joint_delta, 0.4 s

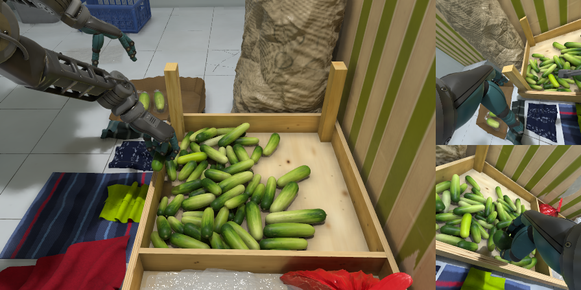R joints -39 21 -26 95 -45 -53 106, 157 -264 179, -4 4 -100, 71 -70 -5, 30, tips 15 23 125, 24 68 125, 6 67 125, -10 43 56. L joints -25 18 -67 116 -51 -76 71, 147 -19 361, 0 0 -100, -100 0 0, 96, tips 15 12 123, 21 -106 124, 4 -106 125, -13 -107 122. Torso joints 5. Base. Camera -94 -967 790, 41 66 -63, 84 -54 -3

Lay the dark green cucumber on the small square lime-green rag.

R499500500500499500501486t502519496i499491498m499490496r500500500 L499501500501499500501500 B500500500
